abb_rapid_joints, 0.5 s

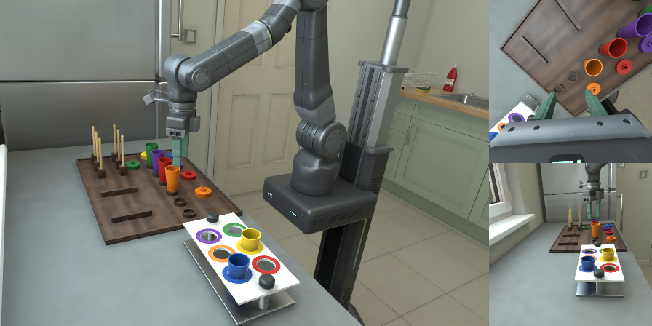R joints -4 27 91 0 62 40, 509 -35 152, 0 1 -100, -60 -80 0, 56. Torso joints 455. Base. Camera 836 800 523, -49 -78 -39, -86 50 9
MoveAbsJ [-3.7,27.1,91.1,0.3,61.9,40.2], vmax, fine, tool0;
g_MoveTo 56.1;
Set_torso [455.0];
Set_base [0.0,0.0,0.0];

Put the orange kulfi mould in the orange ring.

MoveAbsJ [5.1,29.2,91.5,-0.1,58.9,32.9], vmax, fine, tool0;
Set_base [0.1,-0.1,0.0];
